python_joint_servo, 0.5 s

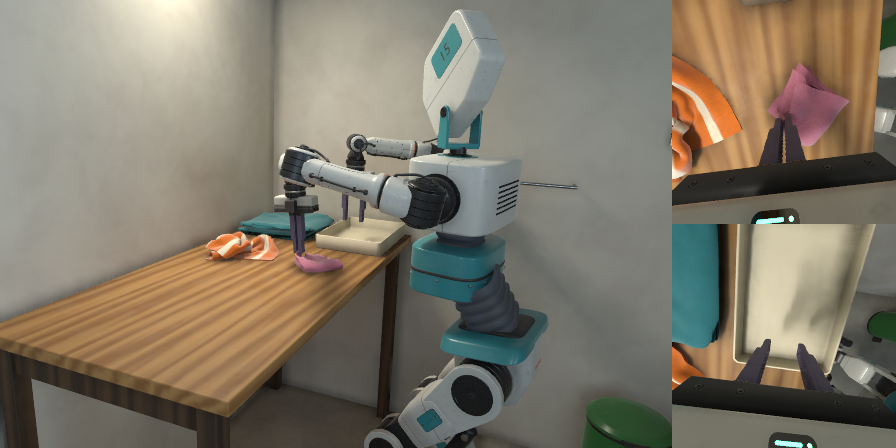R joints 101 41 -93 86 -82 95 123, 517 -231 908, 0 0 -100, -98 -22 0, 49. L joints 101 12 -105 66 -70 85 -27, 529 57 853, -9 -2 -100, -97 -21 9, 6. Torso joints 264. Base. Camera -400 1242 1290, 54 -81 -23, -82 -56 4
right.servo_j([1.767, 0.714, -1.616, 1.501, -1.428, 1.662, 2.138])
right.gripper.move(0.049)
left.servo_j([1.762, 0.204, -1.832, 1.151, -1.226, 1.488, -0.465])
left.gripper.move(0.006)
torso.move(0.264)
base.move(0.000, 0.000, 0.000)

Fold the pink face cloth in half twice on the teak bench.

left.servo_j([1.802, 0.481, -1.760, 1.463, -1.221, 1.318, -0.336])
left.gripper.move(0.007)
